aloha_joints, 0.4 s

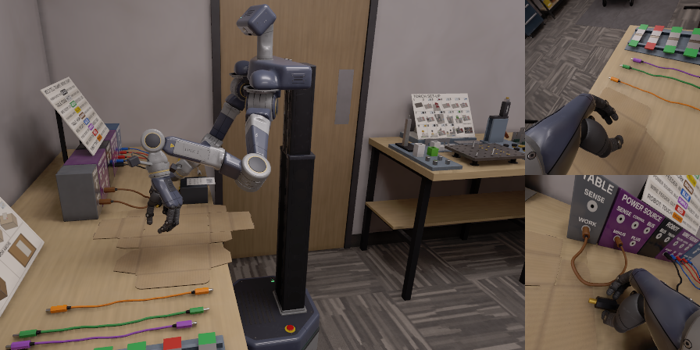R joints -8 32 -65 80 -16 -94 103, 460 59 18, 19 11 -98, 85 -52 11, 29, tips 15 25 124, 24 69 126, 6 68 125, -10 40 66, -21 39 60. L joints 69 61 -65 82 36 -115 144, 442 509 143, 39 -2 -92, 77 -54 34, 28, tips 15 -25 124, 24 -68 125, 6 -69 125, -10 -40 66, -21 -39 59. Torso joints 652. Base. Camera 350 1539 667, -19 -92 -35, -98 20 2
[1.205, 1.060, -1.126, 1.432, 0.621, -2.014, 2.514, 0.29, 0.015, -0.025, 0.124, 0.024, -0.068, 0.125, 0.006, -0.069, 0.125, -0.010, -0.040, 0.066, -0.021, -0.039, 0.059, -0.147, 0.561, -1.139, 1.403, -0.275, -1.640, 1.806, 0.30, 0.015, 0.025, 0.124, 0.024, 0.069, 0.126, 0.006, 0.068, 0.125, -0.010, 0.040, 0.066, -0.021, 0.039, 0.060, 0.652, 0.000, 0.000, 0.000]

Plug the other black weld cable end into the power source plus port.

[1.203, 1.060, -1.126, 1.428, 0.621, -2.012, 2.513, 0.29, 0.015, -0.025, 0.124, 0.023, -0.068, 0.125, 0.006, -0.069, 0.125, -0.010, -0.040, 0.066, -0.021, -0.039, 0.059, 0.024, 0.511, -1.246, 1.488, -0.276, -1.476, 1.631, 0.30, 0.014, 0.025, 0.124, 0.024, 0.070, 0.126, 0.006, 0.068, 0.125, -0.010, 0.041, 0.065, -0.021, 0.039, 0.060, 0.652, 0.000, 0.000, 0.000]
